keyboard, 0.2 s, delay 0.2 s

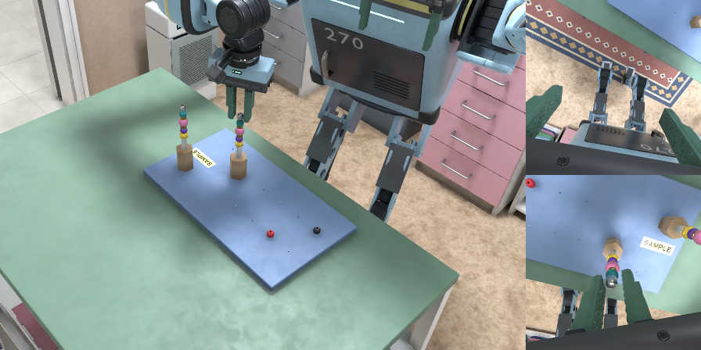R -6 679 921, 0 100 0, -95 0 30, 20. L 261 500 939, 0 100 0, -86 0 52, 110. Base. Camera 854, 4 67 74, 100 -6 0

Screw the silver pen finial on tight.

R> d1 e21 x14
